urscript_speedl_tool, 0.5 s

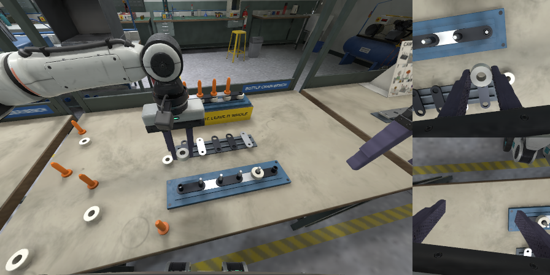R 390 250 164, 0 100 0, -100 0 0, 128. L -71 333 252, 0 100 0, -98 0 -20, 38. Base. Camera 449, 0 72 69, 100 0 0

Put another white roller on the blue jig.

speedl(in_tool([0.000, 0.000, 0.000, 0.00, 0.00, 0.00]), a=5) # right
rq_move(0) # right
speedl(in_tool([0.078, -0.207, -0.005, 0.00, 0.00, 0.00]), a=5) # left
rq_move(199) # left
set_base([0.000, 0.000, 0.000])
